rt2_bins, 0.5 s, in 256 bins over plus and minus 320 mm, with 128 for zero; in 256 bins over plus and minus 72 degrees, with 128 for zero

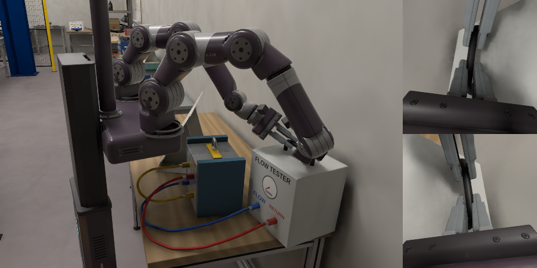R 440 -397 278, 57 67 -48, 65 -1 76, 14. L 438 -337 280, 55 -68 -49, -66 1 -75, 14. Base. Camera -244 -1050 674, 42 83 -37, 90 -44 2

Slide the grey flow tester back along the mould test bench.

0 134 133 128 128 128 119 254 136 133 128 128 128 118 254 128 128 128
